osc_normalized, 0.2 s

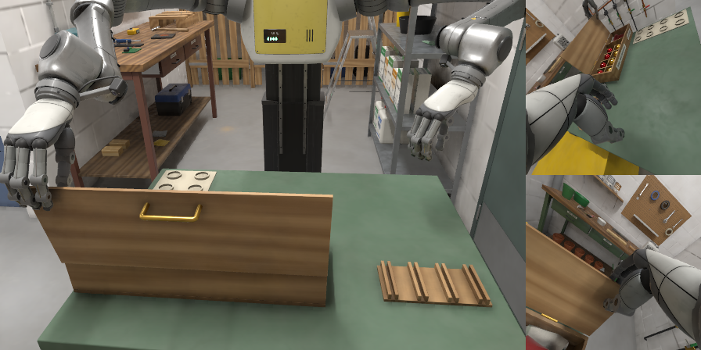R 920 -317 229, 26 0 -96, 96 0 26, 33, tips 15 26 134, 25 76 135, 7 76 135, -12 77 132. L 567 326 163, 0 0 -100, -62 78 0, 50, tips 13 -18 134, 25 -84 135, 6 -84 135, -11 -84 131. Base. Camera 1416 72 539, -88 -12 -47, -11 99 -3

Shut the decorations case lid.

[0.000, 0.000, 0.000, 0.000, 0.000, 0.000, 0.36, 0.000, 0.000, 0.000, 0.000, 0.000, 0.000, 0.000, 0.000, 0.000, 0.000, 0.000, 0.000, -0.002, 0.000, 0.001, 0.000, 0.000, 0.000, 0.04, 0.000, 0.000, 0.000, 0.000, 0.000, 0.000, 0.000, 0.000, 0.000, 0.000, 0.000, 0.000, 0.000, 0.000, 0.000]
